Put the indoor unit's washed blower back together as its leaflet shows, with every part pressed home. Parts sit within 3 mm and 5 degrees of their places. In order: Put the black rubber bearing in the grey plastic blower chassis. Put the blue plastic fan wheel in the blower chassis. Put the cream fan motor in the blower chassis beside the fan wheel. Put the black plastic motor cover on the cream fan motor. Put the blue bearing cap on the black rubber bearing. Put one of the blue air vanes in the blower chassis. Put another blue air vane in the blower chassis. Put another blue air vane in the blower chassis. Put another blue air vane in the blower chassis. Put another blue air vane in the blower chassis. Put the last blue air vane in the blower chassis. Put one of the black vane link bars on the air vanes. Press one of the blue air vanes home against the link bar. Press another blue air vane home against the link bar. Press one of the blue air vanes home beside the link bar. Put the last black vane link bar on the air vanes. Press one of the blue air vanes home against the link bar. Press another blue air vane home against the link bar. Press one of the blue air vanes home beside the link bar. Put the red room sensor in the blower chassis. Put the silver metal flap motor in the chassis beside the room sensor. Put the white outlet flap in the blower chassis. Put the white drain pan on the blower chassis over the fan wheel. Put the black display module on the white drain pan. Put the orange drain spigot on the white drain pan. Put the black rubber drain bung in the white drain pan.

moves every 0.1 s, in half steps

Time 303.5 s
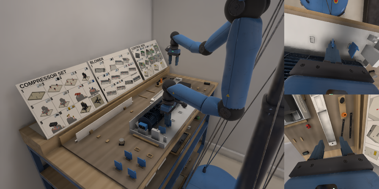C527 R563619614500600500422500563051e604569546 L529656459500600500442500418002e580595397

L500506497
L500506497
L502504499
L500506497
L500508497
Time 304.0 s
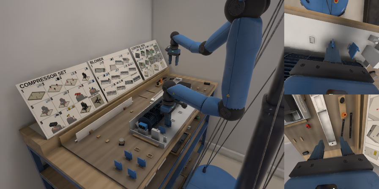C527 R563619614500600500422500563051e604569546 L529657459500600500442500418002e580595397

L500510497
hold
L500500500
L499500498
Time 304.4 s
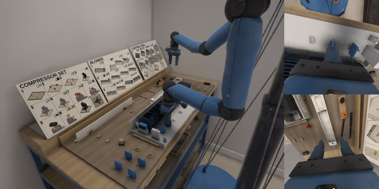C527 R563619614500600500422500563051e604569546 L529657459500600500442500418002e580595397

hold
hold
hold
hold
L500500497500500500532
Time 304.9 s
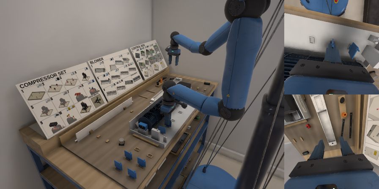C527 R563619614500600500422500563051e604569546 L529657459500600500442500418002e580595397

hold
hold
hold
hold
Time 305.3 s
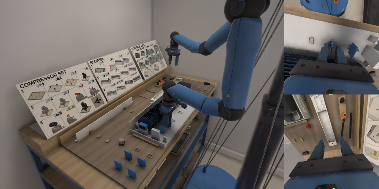C527 R563619614500600500422500563051e604569546 L529657458500600500442500418033e580595397

hold
hold
L500484500
L500466500
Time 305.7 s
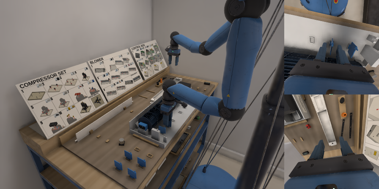C527 R563619614500600500422500563051e604569546 L529656458500600500442500418034e581595397

L497448495
L491434487
L479440471
L468456452
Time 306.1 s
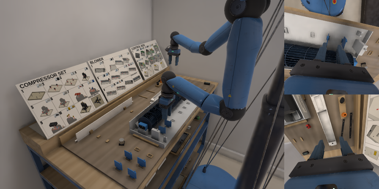C527 R563619614500600500422500563051e604569546 L526642453500600500442500418034e581595397

L463472438
L465482434
L467490433
L467496433
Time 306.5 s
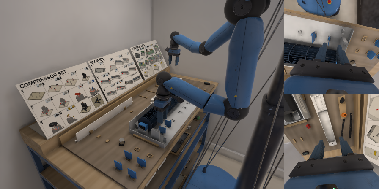C527 R563619614500600500422500563051e604569546 L518638439500600501442501418034e584594397

L464500432
L460500430
L457502430
L457502430
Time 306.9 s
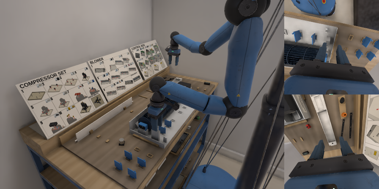C527 R563619614500600500422500563051e604569546 L509638424500600501442501418034e585594400

L460502430
L463500431
L460498430
L459498429
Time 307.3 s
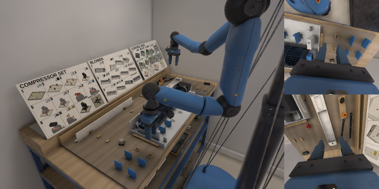C527 R563619614500600500422500563051e604569546 L501638408500600501442501418034e580595403

L460500430
L461504432
L464520439
L469540449
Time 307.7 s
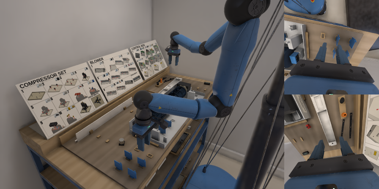C527 R563619614500600500422500563051e604569546 L494640396500600501442501418034e572595403

L479560463
L488572479
L493564490
L497550495
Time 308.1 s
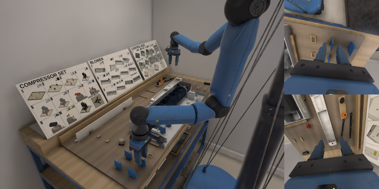C527 R563619614500600500422500563051e604569546 L490655390500600500442500418034e569595403

L499530498
hold
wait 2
L502500499500500500466
hold
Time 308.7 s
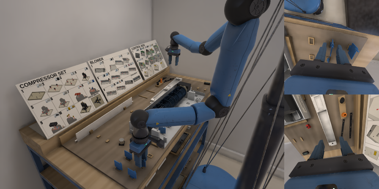C527 R563619614500600500422500563051e604569546 L490658390500600500442500418034e569595403

L500500500
hold
hold
hold
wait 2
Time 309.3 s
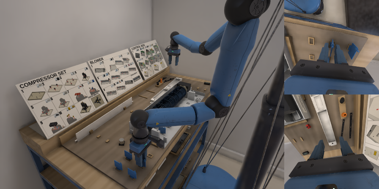C527 R563619614500600500422500563051e604569546 L490658390500600500442500418015e569595403

hold
hold
hold
hold
L500482497
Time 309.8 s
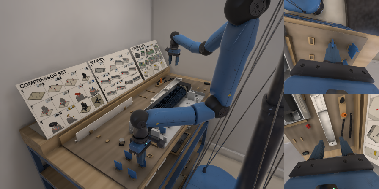C527 R563619614500600500422500563051e604569546 L490658390500600500442500418002e569595403

L501462494
L501446502
L504436512
L507436524
